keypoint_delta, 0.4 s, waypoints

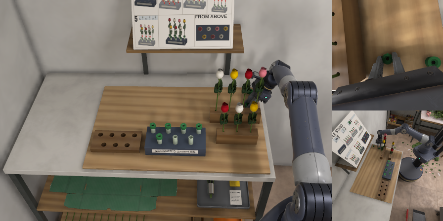R 324 1185 1166, -49 87 -3, -6 0 100, 25. Base. Camera 2014, -3 72 69, 100 5 0

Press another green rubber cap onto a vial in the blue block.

R590420463497500528501500480 B500500500
